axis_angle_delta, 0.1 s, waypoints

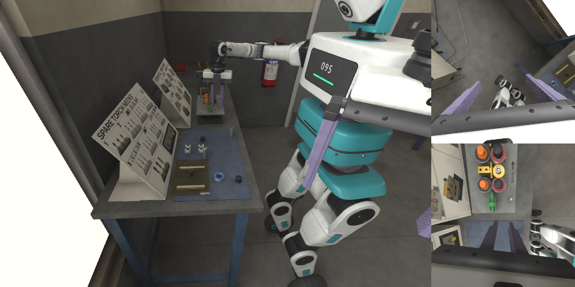R 407 -363 129, 0 -1 -100, -97 23 0, 29. L 306 378 323, 0 0 -100, 76 -65 0, 128. Base. Camera 532 523 542, -11 -80 -59, -99 13 1

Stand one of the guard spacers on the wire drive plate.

right position: -1.1 2.5 -0.8; rotation: 0.01 0.02 1.00 12.7
left position: 0.0 -0.1 0.0; rotation: 0.12 -0.28 -0.95 0.1
base: 0.0 0.0 0.0
